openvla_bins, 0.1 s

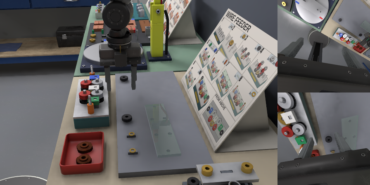R -51 -20 889, 1 88 47, 99 -6 9, 59. L -174 -470 1015, 2 88 47, 38 43 -82, 110. Camera 504, -2 -88 -47

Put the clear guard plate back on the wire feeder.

138 134 122 128 128 128 147 128 128 128 128 128 128 255
